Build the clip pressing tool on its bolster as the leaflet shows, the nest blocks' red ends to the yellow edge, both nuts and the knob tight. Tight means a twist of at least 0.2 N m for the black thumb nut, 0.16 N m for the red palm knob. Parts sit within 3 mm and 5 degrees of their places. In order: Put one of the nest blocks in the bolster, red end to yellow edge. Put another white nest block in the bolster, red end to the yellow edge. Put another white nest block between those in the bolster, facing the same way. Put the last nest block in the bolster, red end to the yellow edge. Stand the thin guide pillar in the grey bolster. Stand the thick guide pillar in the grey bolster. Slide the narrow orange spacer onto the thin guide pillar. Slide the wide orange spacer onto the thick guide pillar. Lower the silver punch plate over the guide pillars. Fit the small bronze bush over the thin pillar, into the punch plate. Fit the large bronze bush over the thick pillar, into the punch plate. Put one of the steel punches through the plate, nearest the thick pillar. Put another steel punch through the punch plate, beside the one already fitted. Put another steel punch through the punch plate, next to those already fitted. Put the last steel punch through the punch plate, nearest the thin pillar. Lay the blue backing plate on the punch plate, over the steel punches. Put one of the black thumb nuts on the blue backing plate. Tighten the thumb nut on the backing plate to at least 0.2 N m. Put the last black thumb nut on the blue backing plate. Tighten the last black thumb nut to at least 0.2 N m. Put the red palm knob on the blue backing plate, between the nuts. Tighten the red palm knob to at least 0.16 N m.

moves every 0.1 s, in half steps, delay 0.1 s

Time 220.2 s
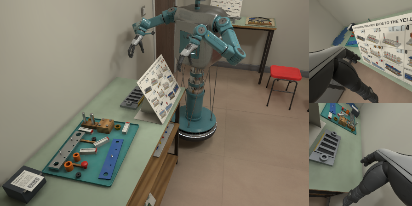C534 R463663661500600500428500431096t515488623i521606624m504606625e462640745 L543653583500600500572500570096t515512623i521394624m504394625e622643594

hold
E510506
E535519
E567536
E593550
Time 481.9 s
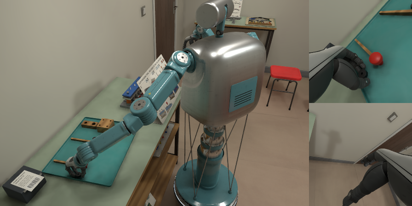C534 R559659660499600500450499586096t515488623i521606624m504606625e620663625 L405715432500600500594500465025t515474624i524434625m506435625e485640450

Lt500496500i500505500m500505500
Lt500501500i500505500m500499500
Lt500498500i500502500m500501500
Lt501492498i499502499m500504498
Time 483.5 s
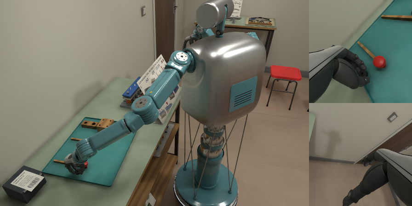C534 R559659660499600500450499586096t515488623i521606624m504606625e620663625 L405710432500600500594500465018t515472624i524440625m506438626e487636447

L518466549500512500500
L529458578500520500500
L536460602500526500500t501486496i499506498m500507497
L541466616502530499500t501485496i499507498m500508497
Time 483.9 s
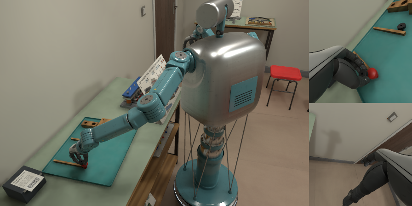C534 R559659660499600500450499586096t515488623i521606624m504606625e620663625 L410702447500600499588500453018t515471624i524440625m506438626e496626440

L542470620502532499500t501484496e513448488
L540472621502532499500
L541474623502532499500
L540474624502532499500
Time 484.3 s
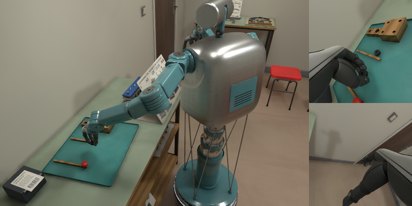C534 R559660660499600500450499586096t515488623i521606624m504606625e620663626 L418697470500600499577500436017t515471624i524440625m507437626e497617438

L540476624502534499500
L537478624503534498500
L536478622502532499500
L539476620502530499500
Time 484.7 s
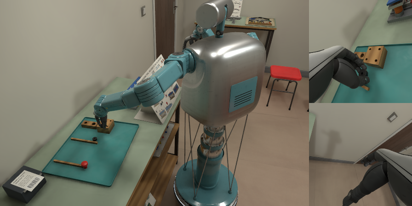C534 R559659660499600500450499586096t515488623i521606624m504606625e620663626 L427691500500600500557500418017t515471624i524440625m507437626e490608442

L541472619502532499500
L539472620502532499500
L535476620502532499500
L534478623502532499500e441518545
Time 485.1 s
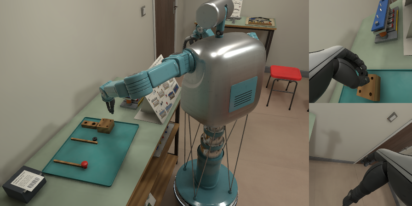C534 R559659660499600500450499586096t515488623i521606624m504606625e620663626 L436685525501600500536500407017t515471624i524440625m507437626e479606449

L536478622502532499500
L536478622502532499500
L537482621500532500500
L537488624502530499500
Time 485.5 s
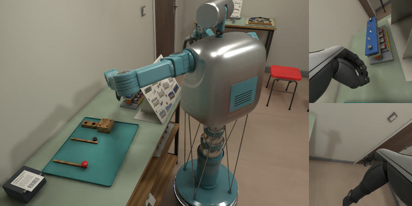C534 R559659660499600500450499586096t515488623i521606624m504606625e620663625 L443681548501600500516500401017t515471624i524440625m507437626e469610458

L539496622502530499500
L539502620503532500500
L538506611503530500500t501485495m499509496
L531508588503524500500
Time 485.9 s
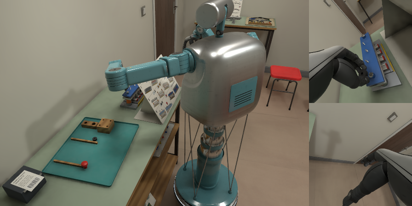C534 R559659660499600500450499586096t515488623i521606624m504606625e620663625 L451681574502600500492501400017t515471624i524440625m507437626e456616478

L523506563501518502500
L512502533
L503500510500502500500
L500500500
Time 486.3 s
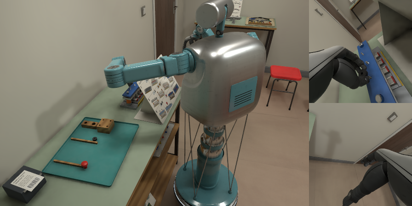C534 R559659660499600500450499586096t515488623i521606624m504606625e620663625 L455682586501600500482501402017t515471624i524440625m506438625e452620492

hold
L500502500
L499510498502500499500
L499520498
L499522498502500499500
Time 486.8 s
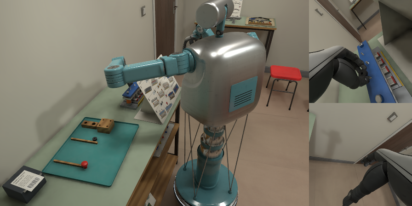C534 R559659660499600500450499586096t515488623i521606624m504606625e620663625 L455683586502600501482501402017t515471624i524440625m506438625e452620492

L500520500
L500522500
L500520500
L500514500
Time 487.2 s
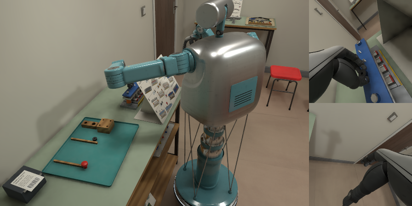C534 R559659660499600500450499586096t515488623i521606624m504606625e620663625 L455688585503600501482502402017t515471624i524440625m506438625e452622493

hold
hold
L500502500498508504500
L499504498496520505500
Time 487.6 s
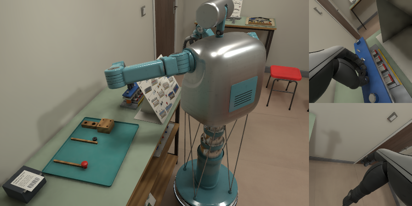C534 R559659660499600500450499586096t515488623i521606624m504606625e620663625 L455689586502600502482502402017t516471624i524440625m506438625e452622493

L499504498498542504500
L499504498498566501500e494504539
L499504498500582500500
L498502501500592500500
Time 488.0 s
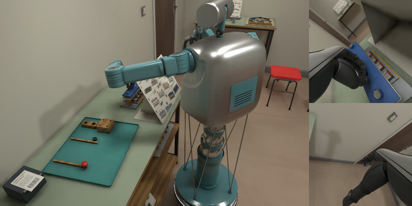C534 R559659660499600500450499586096t515488623i521606624m504606625e620663626 L455689585500600500454500411017t516471624i524440625m506438625e451623498

L498502501500598500500
L498502501500600500500
L500502500498602501500t499485496
L500502500498602501500e517502603
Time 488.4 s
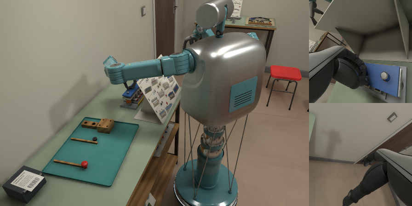C534 R559659660499600500450499586096t515488623i521606624m504606625e620663626 L455689585500600501408500462017t516471624i524440625m506438625e451627514

L500502503498600501500
L501502502498600501500
L501502502500600500500
L501502502500600500500
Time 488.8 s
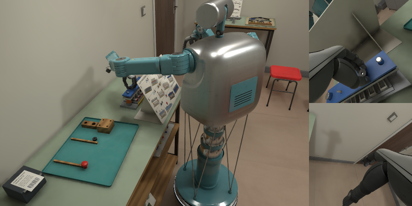C534 R559659660499600500450499586096t515488623i521606624m504606625e620663626 L455689585500600501406500534017t516471624i524440625m506438625e456627533

L501502502500600503500e519488548
L501502502500602503500e513478535
L501502502498580501500e508476521
L501502502499540498500
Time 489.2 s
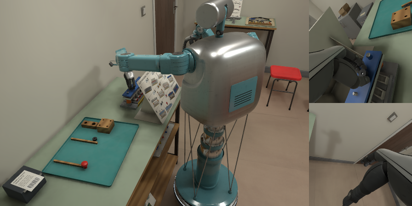C534 R559659660499600500450499586096t515488623i521606624m504606625e620663625 L454689585500600501453499588017t516471624i524440625m506439625e460625543

hold
L503502500500502500500t498485495i498508497m500507497
hold
hold
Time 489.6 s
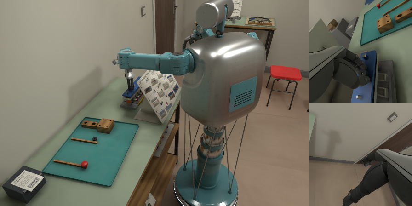C534 R559659660499600500450499586096t515488623i521606624m504606625e620663626 L454689585500600500469500595017t516471624i524440625m506439625e460623544

L504502502500496500500t499492498i499504499m500504499
L504502502500486500500t501500500i500500501m500501500
L504502502500450500500t501501500i500499500m500499500
L501502502502414499500t500501500i500498500m500498500
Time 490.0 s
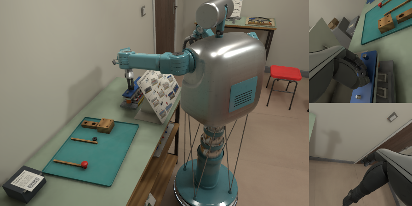C534 R559659660499600500450499586096t515488623i521606624m504606625e620663626 L454689585500600500465500594018t515472624i524439626m506438625e460623544

L500502500502398499500t500502500i500498499m500497500e483506466
L500500500500394500500t500502500i500498500m500497500
L500498500500394500500t501504500i500496500m500497500
L499500498502394499500t500502500i500496500m500497500
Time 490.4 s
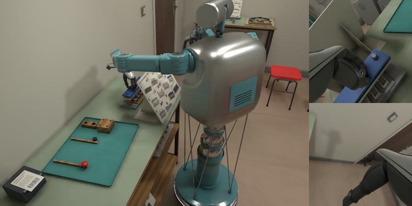C534 R559660660499600500450500586096t515488623i521606624m504606625e620663626 L455690585499600500413499550024t516474624i524437625m506435625e457625538

L499500498502392499500t499500500i500496500m500497500e473496404
L499500498502392499500t499499500
L500498500502394499500i499499500m501499500
L499498498502394499500
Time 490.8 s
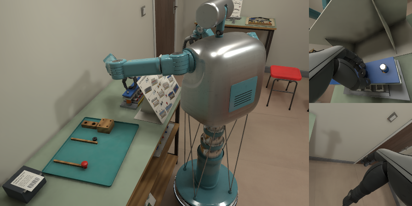C534 R559659660499600500450499586096t515488623i521606624m504606625e620663625 L455690585499600500404499473029t515476624i525432625m506432625e452625518

L500498500502398499500e498476411
L502500499501402502500
L502500499501412502500
L502498499503424500500
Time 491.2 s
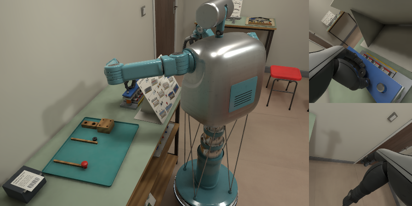C534 R559659660499600500450500586096t515488623i521606624m504606625e620663626 L455690585499600499456498410029t515476624i524432625m507431625e451620497

L501498502502432499500
L503498500502452499500
hold
L500500500502496499500
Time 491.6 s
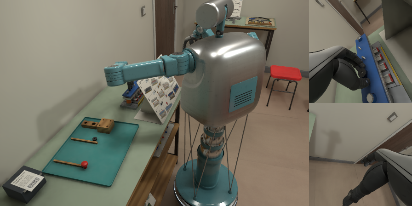C534 R559659660499600500450499586096t515488623i521606624m504606625e620663626 L455689585500600499494499400029t515476624i524432625m507431625e452619493

hold
Lt500499500i500501500m500501500
L500500500500502500500t500495500i500505500m500505500
L500502500500506500500
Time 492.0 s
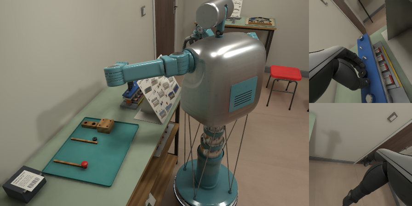C534 R559659660499600500450499586096t515488623i521606624m504606625e620663626 L455689585500600500496500400029t515475624i524432625m507432625e452619493

L501502502500510500500t500495500i500504500m500504500
L501500502500514500500t500496499m500502499
L500500500498530501500t501487496i499505498m499505497
L499502498498552501500t502479493i499509497m499509496
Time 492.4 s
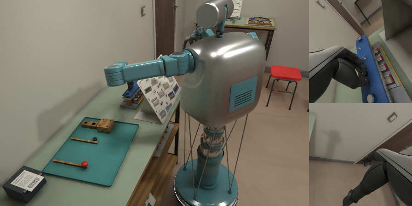C534 R559659660499600500450499586096t515488623i521606624m504606625e620663626 L455689586500600500489500401021t515471624i524436626m507436625e452619493

L500500500500566500500t501483494i499508497
L501498502500580500500t500485495m500508497
L501498502500594500500t501483494i498509497m500509497
L501500502500604500500t501481493m500510496
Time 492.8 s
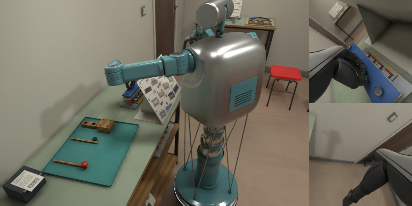C534 R559659660499600500450499586096t515488623i521606624m504606625e620663626 L455690585499600499446499416017t516469624i524437625m506436624e451621500

L501500502500606500500m500509496
L501498502500606500500i499509497
L501498502500604500500t500481494m500508497
L501500502498604501500e523496601
